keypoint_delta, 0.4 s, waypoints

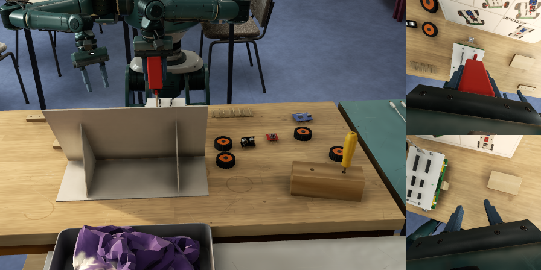R -349 695 1398, 22 91 -36, -85 0 -52, 48. L -145 610 1294, 0 100 1, -100 0 -6, 42. Base. Camera 844, 0 54 84, 100 0 0

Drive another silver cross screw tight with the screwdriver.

R500500500495500497505500504 L501505486509500500489500499 B500500500
